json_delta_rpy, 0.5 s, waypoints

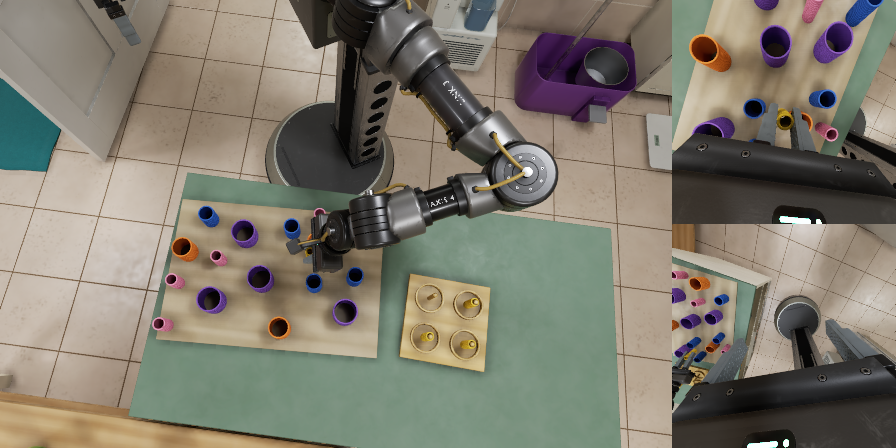R 452 60 428, 0 0 -100, 0 -100 0, 110. L 304 540 143, 37 -15 -92, -36 -93 0, 18. Camera 363 748 1101, -14 -25 -96, -91 41 3

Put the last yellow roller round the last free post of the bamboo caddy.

{"right": {"position": {"x": 0.4, "y": -0.1, "z": -0.1}}, "left": {"position": {"x": -144.3, "y": 121.8, "z": -2.4}, "rotation": {"roll": 0.1, "pitch": 0.3, "yaw": 32.9}, "grip": 0.09}}
